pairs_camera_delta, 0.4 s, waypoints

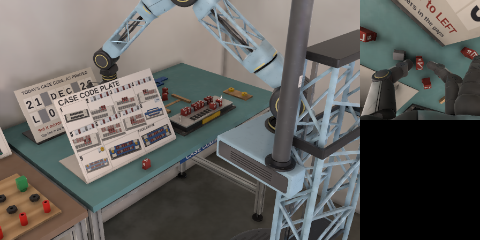R -282 -24 1711, 2 81 58, 14 -58 80, 34, tips 0 -30 176, 30 124 157, 0 28 178, -30 124 157. Base. Camera 830, 0 -88 -48

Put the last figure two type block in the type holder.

position x=+0 y=+1 z=+0 rotation rx=+0.0 ry=-0.5 rz=-0.3 grip=-20 thumb thumb_x=+0 thumb_y=+8 thumb_z=-1 index index_x=+0 index_y=-1 index_z=+0 middle middle_x=+0 middle_y=-11 middle_z=-2 ring ring_x=+0 ring_y=-1 ring_z=+1 | base forward=-1 left=+0 turn_left=+0.0
